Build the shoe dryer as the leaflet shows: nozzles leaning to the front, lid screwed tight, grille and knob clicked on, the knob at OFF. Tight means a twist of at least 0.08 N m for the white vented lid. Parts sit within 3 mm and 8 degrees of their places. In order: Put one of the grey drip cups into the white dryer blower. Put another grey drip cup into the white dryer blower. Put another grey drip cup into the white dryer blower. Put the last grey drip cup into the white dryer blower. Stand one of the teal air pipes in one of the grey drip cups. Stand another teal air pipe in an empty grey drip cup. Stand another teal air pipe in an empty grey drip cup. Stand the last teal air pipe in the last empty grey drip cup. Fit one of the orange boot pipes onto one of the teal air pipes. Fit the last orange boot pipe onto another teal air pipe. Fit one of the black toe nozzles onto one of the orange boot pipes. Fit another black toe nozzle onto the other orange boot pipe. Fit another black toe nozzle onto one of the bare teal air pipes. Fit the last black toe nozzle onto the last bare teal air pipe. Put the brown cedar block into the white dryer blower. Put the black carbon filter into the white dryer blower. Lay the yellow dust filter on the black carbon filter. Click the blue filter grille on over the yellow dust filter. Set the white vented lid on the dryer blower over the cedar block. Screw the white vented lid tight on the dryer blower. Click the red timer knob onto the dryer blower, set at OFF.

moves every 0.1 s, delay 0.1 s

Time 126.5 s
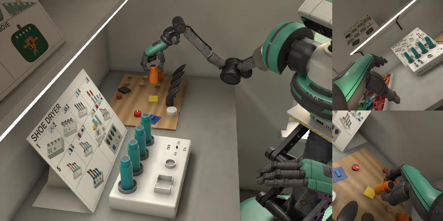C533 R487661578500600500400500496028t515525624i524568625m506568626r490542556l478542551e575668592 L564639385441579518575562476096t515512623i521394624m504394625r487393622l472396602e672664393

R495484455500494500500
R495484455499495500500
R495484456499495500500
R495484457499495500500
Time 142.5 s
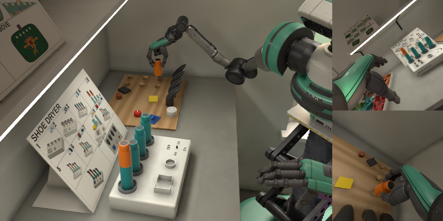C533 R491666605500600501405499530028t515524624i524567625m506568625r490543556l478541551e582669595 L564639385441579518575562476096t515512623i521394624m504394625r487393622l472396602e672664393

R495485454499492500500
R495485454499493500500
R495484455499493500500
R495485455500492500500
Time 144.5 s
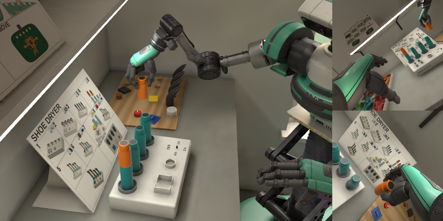C533 R480641509501600500402501479028t515524624i524567625m506568625r490543556l478541551e544649565 L564639385441579518575562476096t515512623i521394624m504394625r487393622l472396602e672664393

R497497452499495501500
R497497452499496500500
R497498453499496500500
R498499453499495501500t501524493i497487496l500501500
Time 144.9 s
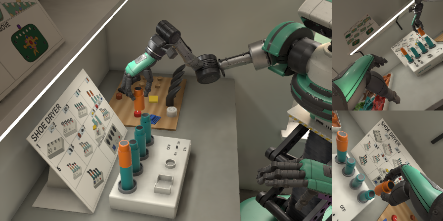C533 R478640489501600499404501472028t515525624i525567625m505568625r490543556l478541551e540646551 L564639385441579518575562476096t515512623i521394624m504394625r487393622l472396602e672664393

R499498454499495501500
R499497455499496501500
R498497456499496501500
R497499458499496500500
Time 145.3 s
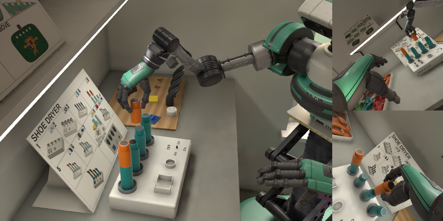C533 R477639469501600499406500465028t514524624i523567625m505568625r490543556l478542551e540641537 L564639385441579518575562476096t515512623i521394624m504394625r487393622l472396602e672664393

R497501463499496500500
R498503469499497501500
R499508481
R499512491
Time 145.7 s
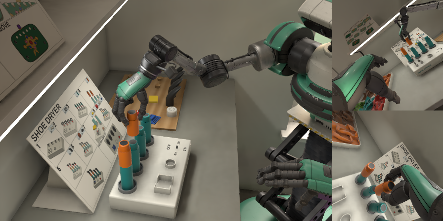C533 R476640454500600498408500461028t514524624i523567625m505568625r490543556l478542551e541635525 L564639385441579518575562476096t515512623i521394624m504394625r487393622l472396602e672664393

R499512498500500500500
R500508500
hold
hold
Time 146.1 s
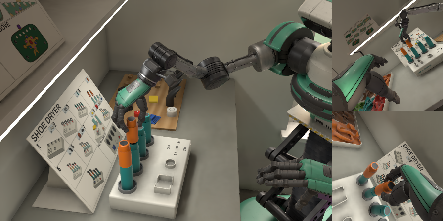C533 R476644453500600498408500461028t514524624i523567625m505568625r490543556l478542551e542637524 L564639385441579519575562476096t515512623i521394624m504394625r487393622l472396602e672664393

hold
R500500499
R501502498
R501503498
R501504499
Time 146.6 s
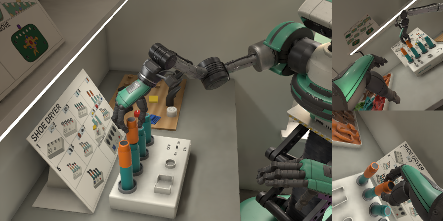C533 R476645453500600498408500461028t514524624i523567625m505568625r490543556l478542551e542637524 L564639385441579519575562476096t515512623i521394624m504394625r487393622l472396602e672664393

R501504499
R500504500
R500504500
R500505500
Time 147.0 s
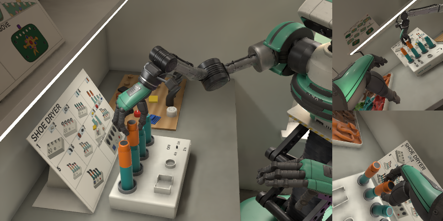C533 R476647453500600498408500461028t514524624i523567625m505568625r490543556l478542551e542638524 L564639385441579519575562476096t515512623i521394624m504394625r487393622l472396602e672664393

R500505500
R500504500m501488496
R500504500
R500504500
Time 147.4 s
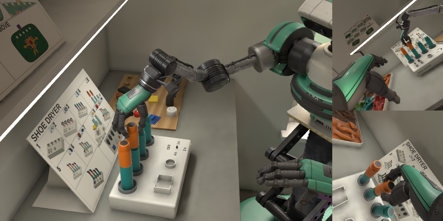C533 R476649452500600498408500461028t514524624i523567625m506568625r490543556l478542551e542640524 L564639385441579519575562476096t515512623i521394624m504394625r487393622l472396602e672664393

R500504500
R501504499
R501503499
R500501500
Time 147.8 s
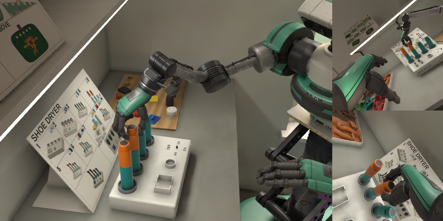C533 R476651452500600498408500461028t514524624i523567625m507568626r490543556l478542551e542641525 L564639385441579519575562476096t515512623i521394624m504394625r487393622l472396602e672664393

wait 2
Rt502513497i499494498m500494498
Rt501500500i500500501m500499500
Rt500499500i500501500m500501500
Rt500499500i500502500m500502500
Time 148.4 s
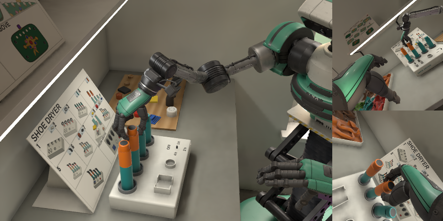C533 R476651452500600498408500461030t514523624i524567625m507568626r490543556l478542551e542641525 L564639385441579519575562476096t515512623i521394624m504394625r487393622l472396602e672664393

Rt500499500m500502500
Rt500498500i500503500m500503500
Rt500492500i500509500m500508500r500498503l501498502
Rt501491500i500511500m500510500r500499503l500499503
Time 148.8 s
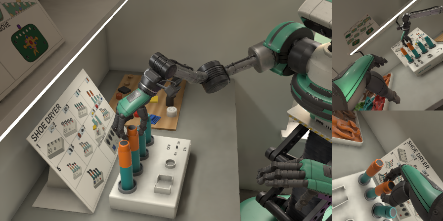C533 R476651452500600498408500461036t514521624i524570626m507572626r490543556l478542551e542641525 L564639385441579519575562476096t515512623i521394624m504394625r487393622l472396602e672664393

Rt501494500r500498506l501498506
Rr500499504l500499504
hold
Rr500500502l500500502
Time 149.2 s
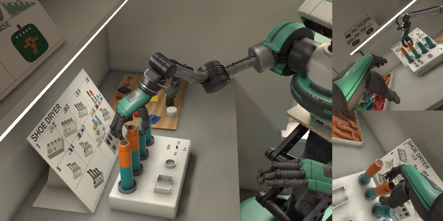C533 R476651452500600498408500461053t514513624i524580626m507581626r490541562l478540557e542641525 L564639385441579519575562476096t515512623i521394624m504394625r487393622l472396602e672664393

Rr500500502
Rr500500502
Rr500500502l500500501
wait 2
R501496501r500499501l501499501 L501496500
R501488501499500501500e505492498 L501488500e498491502
R501478501e510482495 L501479501e498482504
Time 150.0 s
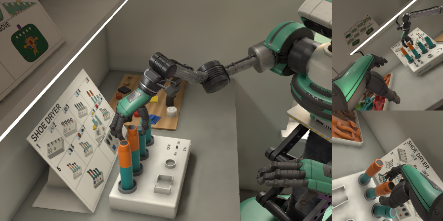C533 R476651452500600498408500461053t515513624i524580626m507581626r490541565l478539559e542641525 L564638385441579519575562476096t515512623i521394624m504394625r487393622l472396602e672664393

R502471501e512474492 L502472502e498476505
R502474502e512474491 L502474501e498476504
R500478500e511474492 L500477499e498477504
R499485499e511476493 L498484499e499479506
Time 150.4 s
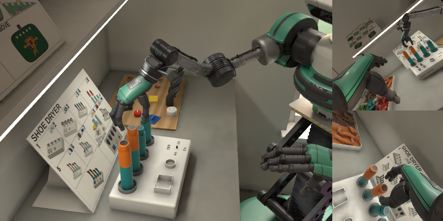C533 R476640453499600497408498461053t515513624i524580626m507581626r490540566l479539560e547631522 L565628385441578519575562476096t515512623i521394624m504394625r487393622l472396602e671655394

R498495499501500499500e510484494 L498493500e500485507
Re506494496 L499499500
R500503500
hold
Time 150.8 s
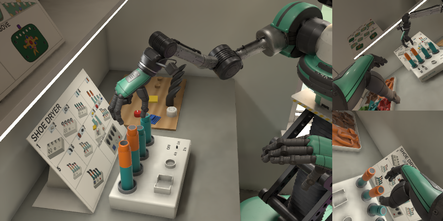C533 R476636452501600498408500460053t515513624i524580626m507581626r490540566l479539560e550624519 L564623385441579519575562476096t515512623i521394624m504394625r487393622l472396602e671649396

hold
hold
B500503498
B499512493
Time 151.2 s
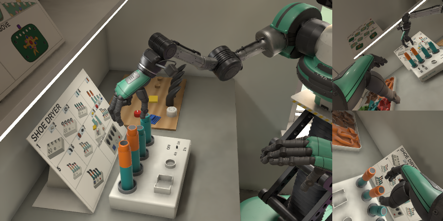C533 R476636452501600498408500461053t515513624i524580626m507581626r490540566l479539560e550625519 L564624385441579519575562476096t515512623i521394624m504394625r487393622l472396602e671649396

B498524487
B497535480
B496543476
B496548473
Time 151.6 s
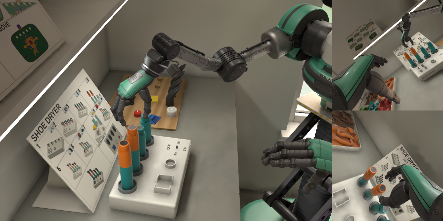C533 R478637452501600498407500464053t515513624i524580626m507581626r490540566l479539560e556625515 L564624381442579520574561473096t515512623i521394624m504394625r487393622l472396602e672649388

B496547473
B497543475
B497535480
B498524486
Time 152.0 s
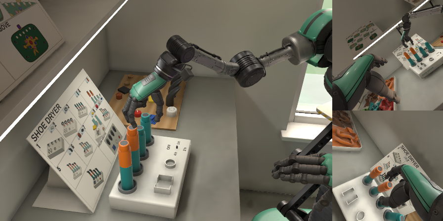C533 R487636448500600498404499471053t515513624i524580626m507581626r490540566l479539560e568625507 L567624371443579525572562468096t515512623i521394624m504394625r487393622l472396602e674649371

B499511494
hold
hold
hold
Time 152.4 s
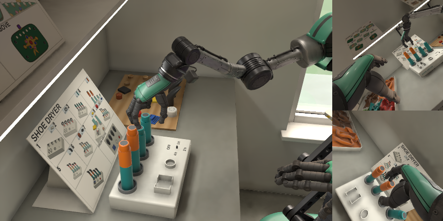C533 R489636447500600498404499473053t515513624i524580626m507581626r490540566l479539560e571625503 L567624368444579527571562466096t515512623i521394624m504394625r487393622l472396602e674649365

hold
hold
hold
hold
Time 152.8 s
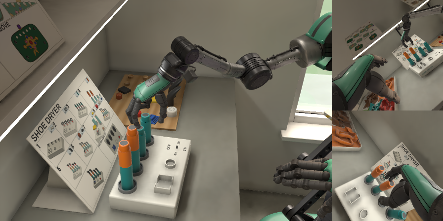C533 R489636447500600498404500473053t515513624i524580626m507581626r490540566l479539560e571625503 L567624368444579526571562466096t515512623i521394624m504394625r487393622l472396602e674649365

R501500508500501501500
R502500516500502502500m500499500e499512517
R505501528499503504500e498519531
R507502538499503506500t501501500
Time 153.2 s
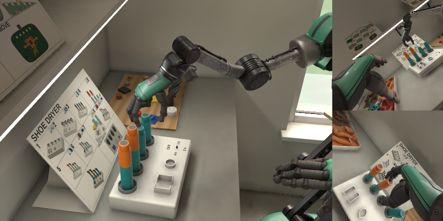C533 R489636451498600498403498475053t515513624i524580626m507581626r490540566l479539560e571627506 L567624368444579526571562466096t515512623i521394624m504394625r487393622l472396602e674649365

R508503545499504507500i500499500
R508505548499505506500m500499499
R509505548499505506500
R510505547500505507500t500501500
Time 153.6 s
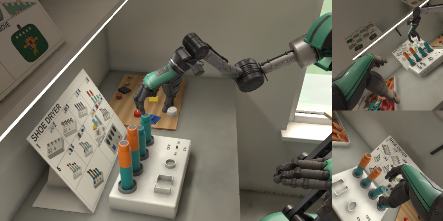C533 R492638468489599497403488481051t515514624i524580626m507580626r490540566l479539560e573639523 L567624369444579526571562466096t515512623i521394624m504394625r487393622l472396602e674649365

R510504548500505507500
R510502549499505506500
R510502549499505506500i500499500
R510503549500505507500
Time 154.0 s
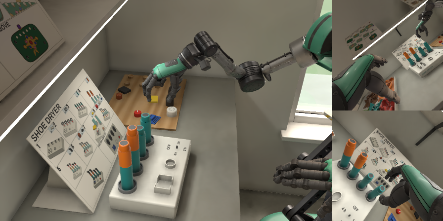C533 R496639488478598497403478488050t515515624i524580626m507579625r490540566l479539560e581648539 L567624368444579526571562466096t515512623i521394624m504394625r487393622l472396602e674649365

R511505549500505507500t500505500i500497500m500498500r500500499l500500499
R512506548500505507500t499500500i500499500m500500501r500500501l500501500
R513508547500505506500t500504500i500497500m500498500r500500499
R514508546500504506500t500499500i500500499m500499500r500500501l500500501
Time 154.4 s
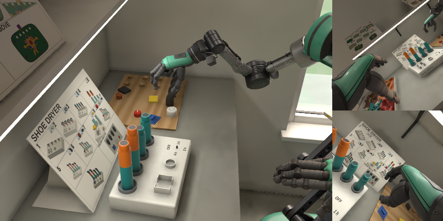C533 R500641508468595498406468495046t515517624i524578626m507578625r490540565l479539559e592653555 L567624369444579526571562466096t515512623i521394624m504394625r487393622l472396602e674649365

R516510544500504506500i500501500m500499500
R518511544500505507500i500501500
R518513543500505507500
R517513542501505506500t500501500
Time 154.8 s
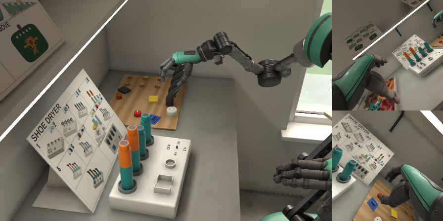C533 R507645527458591500409458501047t515516624i524578625m507577625r490540566l479539560e609658566 L567624369444579526571562466096t515512623i521394624m504394625r487393622l472396602e674649365

R517513541501505506500t500501500
R518514541501505506500m500499500
R519514542501505506500i500499500
R518514542500505506500
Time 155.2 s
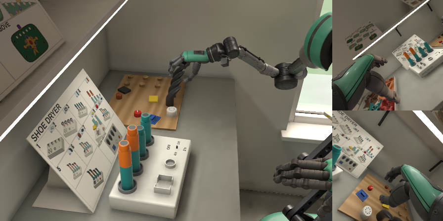C533 R514651545450587504414450507046t515517624i524578625m507577625r490540566l479539560e628663569 L567624369444579526571562466096t515512623i521394624m504394625r487393622l472396602e674649365

R517516542500504506500
R515518540501504506500
R508524532501504504500
R499530521500503503500
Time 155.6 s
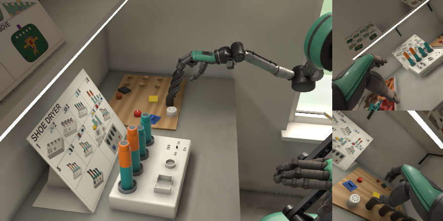C533 R521657562443582508419442511045t515517624i524577625m507577625r490540566l479539560e646664567 L567624369444579526571562466096t515512623i521394624m504394625r487393622l472396602e674649365

R492529511
R490524504
R492516501
R495510500
